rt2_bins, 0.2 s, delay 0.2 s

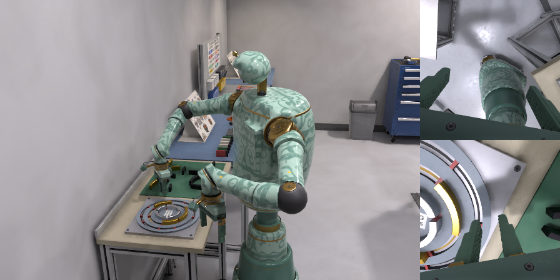R 431 -255 918, 0 0 -100, 16 -99 0, 25. L 337 297 1023, 0 0 -100, 27 -96 0, 110. Base. Camera 634 1437 1804, -24 -91 -35, -96 26 -3

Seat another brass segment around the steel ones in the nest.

0 118 93 128 127 128 132 196 128 128 128 128 128 128 0 128 128 128
